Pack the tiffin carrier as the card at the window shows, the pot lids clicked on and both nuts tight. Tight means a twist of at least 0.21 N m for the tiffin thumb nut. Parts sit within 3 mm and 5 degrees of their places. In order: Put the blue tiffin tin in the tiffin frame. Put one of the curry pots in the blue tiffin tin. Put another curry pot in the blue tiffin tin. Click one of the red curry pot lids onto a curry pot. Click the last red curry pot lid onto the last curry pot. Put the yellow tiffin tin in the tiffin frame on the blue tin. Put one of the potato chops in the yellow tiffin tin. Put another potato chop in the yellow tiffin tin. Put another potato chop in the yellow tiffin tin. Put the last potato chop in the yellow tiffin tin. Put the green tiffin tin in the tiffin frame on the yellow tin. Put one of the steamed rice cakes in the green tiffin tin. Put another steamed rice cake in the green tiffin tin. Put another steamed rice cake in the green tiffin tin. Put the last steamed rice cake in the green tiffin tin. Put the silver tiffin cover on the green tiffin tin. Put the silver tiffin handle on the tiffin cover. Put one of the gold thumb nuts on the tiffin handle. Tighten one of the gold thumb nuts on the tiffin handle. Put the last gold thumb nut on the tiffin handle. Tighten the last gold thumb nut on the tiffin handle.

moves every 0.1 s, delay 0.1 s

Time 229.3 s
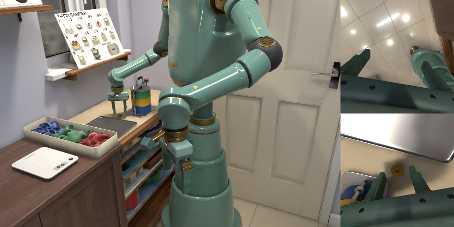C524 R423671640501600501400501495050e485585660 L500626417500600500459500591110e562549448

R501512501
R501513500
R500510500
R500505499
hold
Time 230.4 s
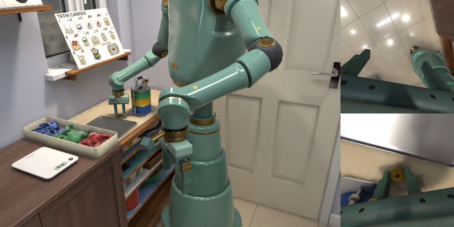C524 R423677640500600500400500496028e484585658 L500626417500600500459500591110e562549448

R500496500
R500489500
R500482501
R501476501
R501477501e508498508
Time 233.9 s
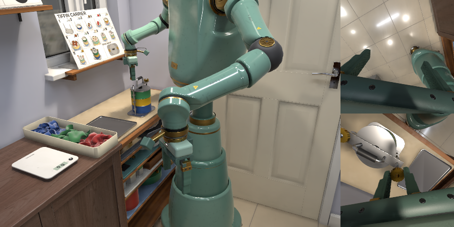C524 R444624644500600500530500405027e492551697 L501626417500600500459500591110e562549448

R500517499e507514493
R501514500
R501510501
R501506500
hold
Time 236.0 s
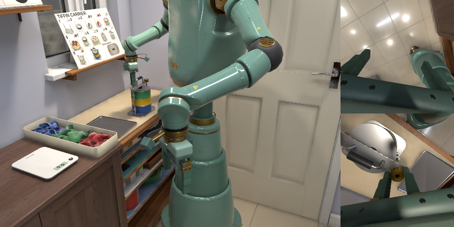C524 R444631645500600500530500405027e494557694 L500626417500600500459500591110e562549448

R500502500
hold
hold
hold
R500503500
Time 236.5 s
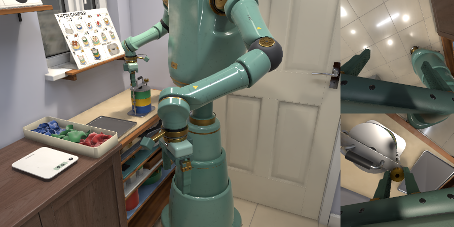C524 R444632645500600500530500405027e494557694 L500626417500600500459500591110e562549448

R500506500
R500506500
R500504500
R500502500
R500501500500504500500
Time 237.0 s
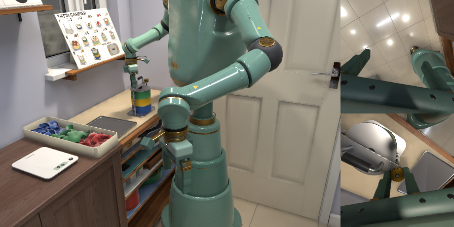C524 R444634645500600500530500405027e494558693 L501626417500600500459500591110e562549448

R500501500500524500500e509509495
R500502500500546500500
R500502500500558500500e515518488
R500502500500561500500
R500502500500561500500e515518485
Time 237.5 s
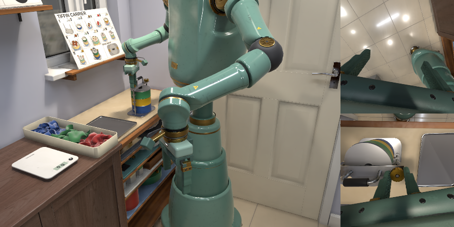C524 R444634645500600500466500406027e498563691 L501626417500600500459500591110e562549448

R500501500500561500500
R500501500500561500500e514518483
R500501500500561500500
R501501500500561500500e513519480
R501501500500562500500
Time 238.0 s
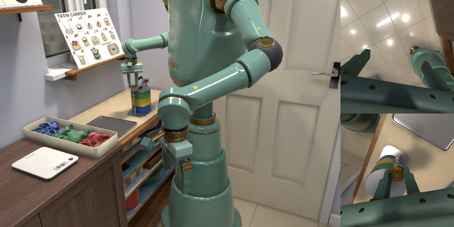C524 R444634645500600500401500486027e505571683 L500626417500600500459500591110e562549448

R501501500500561500500e512518477
R501501500500561500500
R501502499500561500500e510518472
R501502499500561500500
R501502499499561500500e509517468
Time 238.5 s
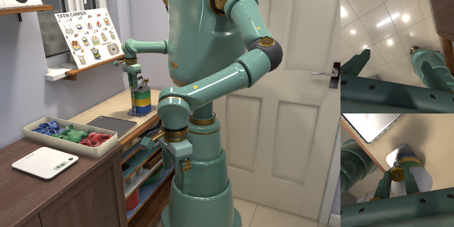C524 R444634645500600500451500587027e512582669 L500626417500600500459500591110e562549448

R502502499499562500500
R502502499499562500500e507517462
R502502499499561500500
R501502498499560500500
R501502498499561500500
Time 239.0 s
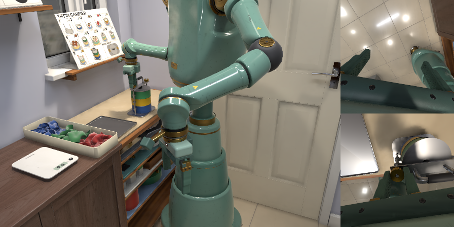C524 R444634645499600500545500589027e515589654 L500626417500600500459500591110e562549448

R501502498499562500500
R501502498499562500500
R501502498499561500500e494503464
R501502498499557500500e497501483
R500501498499537500500
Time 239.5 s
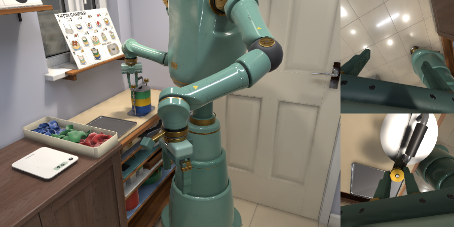C524 R444634645500600501600500501027e514593632 L500626417500600500459500591110e562549448

hold
R500501498499503501500
hold
hold
R500501498499500500515
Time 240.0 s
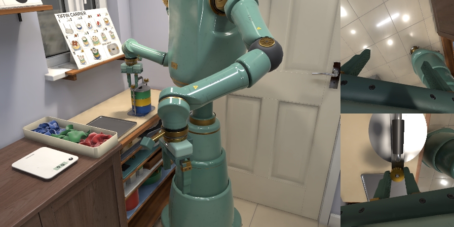C524 R444634645500600500598501478027e513593630 L500626417500600500459500591110e562549448

R500502498499500500508
R500501500500496500500
R500499501500476500500e506498522
R500499501500455500500
R501499501500444500500
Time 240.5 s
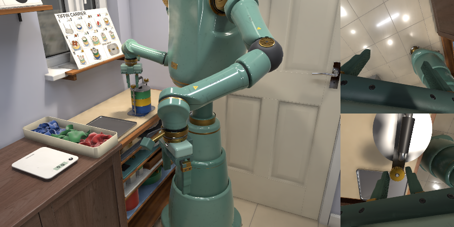C524 R444634644500600500600500501035e514593633 L500626417500600500459500591110e562549448

R501499500499442500500
R501498500499441500500
R501499500499441500500
R501499500499442500500
R501499500500442500500
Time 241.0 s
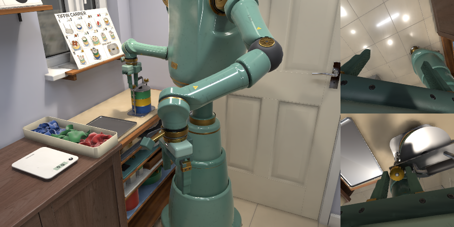C524 R445634645500600500539500592035e515586660 L500626417500600500459500591110e562549448

R500500500500442500500
R500500500499442500500
R500500501499442500500e492484526
R499500501500442500500
R499500500500441500500e490485521
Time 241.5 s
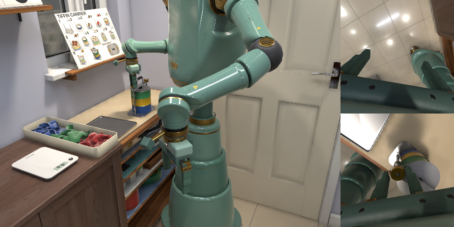C524 R444634645500600500449500586035e511579673 L500626417500600500459500591110e562549448

R500499500500441500500
R500499500499441500500e490485519
R500499500499441500500
R500500500500442500500e489485516
R500499500500442500500
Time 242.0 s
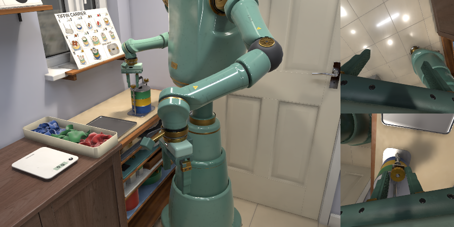C524 R444634645500600500401500486035e504570685 L500626417500600500459500591110e562549448

R500500500500442500500e489485514
R500500500499442500500
R500500500499442500500e489486511
R500500501500442500500
R500500500500441500500e488486509
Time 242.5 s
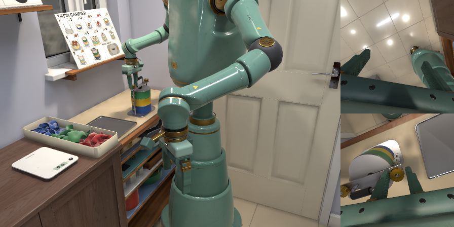C524 R444634644500600500463501407035e497562691 L500626417500600500459500591110e562549448

R500500500500441501500
R500499500499442500500e488485508
R501499501500445500500
R500499501500465500500
R500500500499487500487
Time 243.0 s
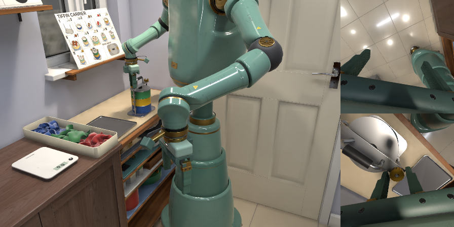C524 R444634645499600501552501415035e490554695 L500626417500600500459500591110e562549448

R500500500499498500500
hold
hold
R501500500500504500500
R501500499500524500500e507509496
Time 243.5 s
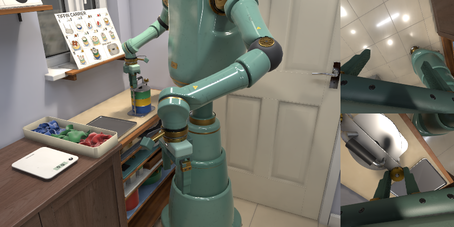C524 R444634645499600500553500415027e490554695 L500626417500600500459500591110e562549448

R501500499500547500500
R501500499500559500500e514517491
R500500499500561500500
R500500499500561500500e515518489
R500500500500561500500
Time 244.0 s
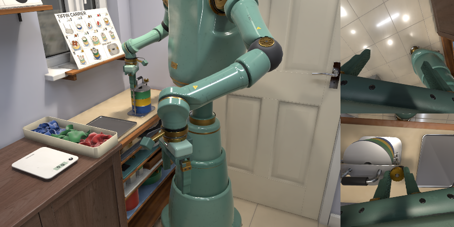C524 R444634645500600501471500404027e496560692 L500626417500600500459500591110e562549448

R501500499500561500500e515517487
R501499499500561500500
R501499499499561500500e514518484
R501500499499561500500
R501500499500561500500e513518482
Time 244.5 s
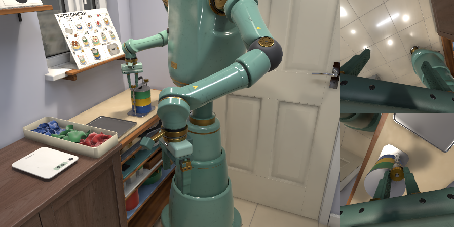C524 R444634645500600500400500493027e504570684 L500626417500600500459500591110e562549448

R500500499500560500500
R500500499499560500500e512517479
R500500499499561500500
R500500499500561500500e511517475
R500500499500560500500
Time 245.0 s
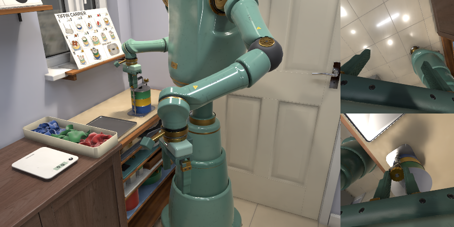C524 R444634645500600500439500580027e509577676 L500626417500600500459500591110e562549448

R500500499500560500500e510517471
R501499500500561500500
R501499500500561500500
R500499500500560500500e506516463
R500499500500560500500
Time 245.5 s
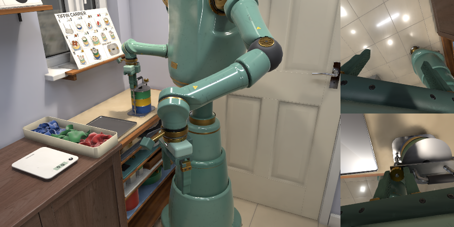C524 R444634645500600500542500591027e514585662 L500626417500600500459500591110e562549448

R500499499500560500500
R500500499500561500500
R500500499500556500500
R501500499500536500500
R501500499500514500500
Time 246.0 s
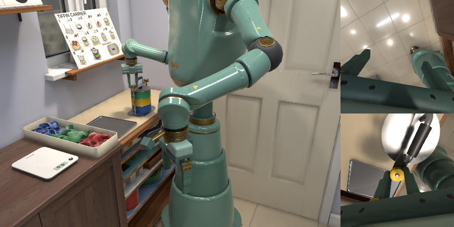C524 R445634645500600500599500510027e515592640 L500626417500600500459500591110e562549448

hold
hold
R501500499500499500515
R500500499500499500508
hold
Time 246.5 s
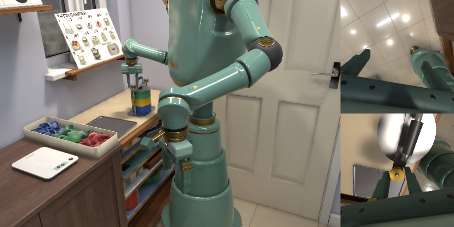C524 R445634644500600500600500505042e515592637 L500626417500600500459500591110e562549448

hold
R500499501500496500500
R500499501500477500500
R500500500500455500500
R500500500500444500500
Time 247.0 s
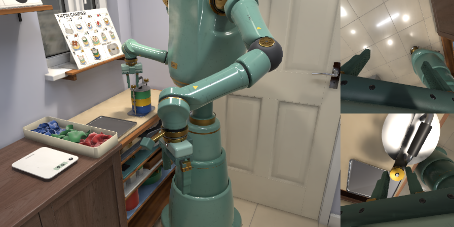C524 R444634644500600500597500526035e515592639 L500626417500600500459500591110e562549448

R501500501499441500500
R500500501499441500500
R500500500499441500500
R500499500500442500500
R500499500500442500500e493485531
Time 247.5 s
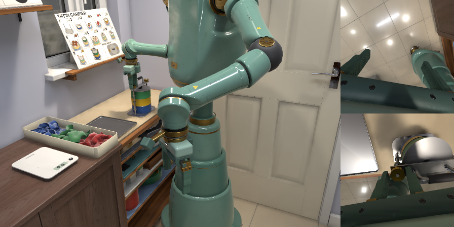C524 R444634645500600500524500597035e514585661 L500626417500600500459500591110e562549448

R500500500499442500500
R500500500499442500500e491485526
R500499500500442500500
R500499501500441500500e490484522
R500499501500442500500
